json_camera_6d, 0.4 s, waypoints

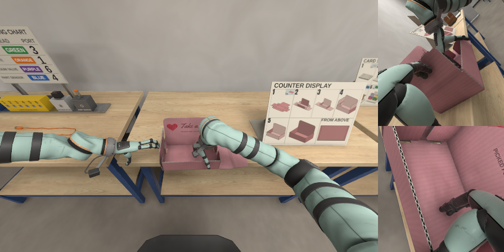R 53 146 543, 19 89 42, -46 -30 84, 81, tips 14 -14 101, 17 83 106, 3 87 103. L -179 121 506, 34 57 75, -87 50 0, 81, tips 13 30 90, 17 -110 90, 3 -110 91. Base. Head 0 37. Camera 1374, 0 -72 -70
{"right": {"position": [0.053, 0.146, 0.543], "rotation": [-0.867, 0.351, -0.353, -0.460, -0.295, 0.837], "gripper": 0.081, "thumb": [0.014, -0.014, 0.101], "index": [0.017, 0.083, 0.106], "middle": [0.003, 0.087, 0.103]}, "left": {"position": [-0.179, 0.121, 0.506], "rotation": [0.371, 0.648, -0.665, -0.866, 0.500, 0.004], "gripper": 0.081, "thumb": [0.013, 0.030, 0.090], "index": [0.017, -0.110, 0.090], "middle": [0.003, -0.110, 0.091]}, "base": [0.000, 0.000, 0.000], "head": [0.002, 0.649]}

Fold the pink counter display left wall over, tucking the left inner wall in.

{"right": {"position": [0.055, 0.154, 0.548], "rotation": [-0.866, 0.349, -0.358, -0.457, -0.261, 0.851], "gripper": 0.080, "thumb": [0.013, -0.014, 0.102], "index": [0.018, 0.088, 0.104], "middle": [0.004, 0.090, 0.104]}, "left": {"position": [-0.160, 0.108, 0.505], "rotation": [0.310, 0.660, -0.685, -0.905, 0.425, 0.000], "gripper": 0.081, "thumb": [0.013, 0.019, 0.099], "index": [0.018, -0.096, 0.101], "middle": [0.003, -0.097, 0.102]}, "base": [0.000, 0.000, 0.000], "head": [0.008, 0.650]}
